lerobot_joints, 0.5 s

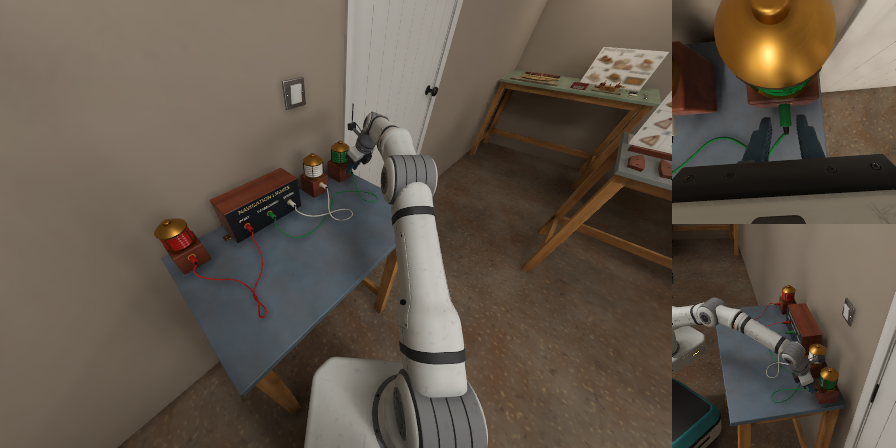R joints -6 54 47 19 61 -50, 835 149 70, 28 32 -91, 76 -65 0, 29. Torso joints 380. Base. Camera 5 156 565, 71 5 -70, 7 -100 0
{"j1.pos": -6.2, "j2.pos": 54.0, "j3.pos": 46.9, "j4.pos": 19.2, "j5.pos": 61.4, "j6.pos": -49.8, "grip.pos": 26, "t1.pos": 380.3, "forward.pos": 0.0, "left.pos": 0.0, "turn_left.pos": 0.0}

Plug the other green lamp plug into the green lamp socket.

{"j1.pos": -6.4, "j2.pos": 36.4, "j3.pos": 69.1, "j4.pos": 21.5, "j5.pos": 56.8, "j6.pos": -52.4, "grip.pos": 68, "t1.pos": 380.3, "forward.pos": -0.1, "left.pos": 0.0, "turn_left.pos": 0.0}
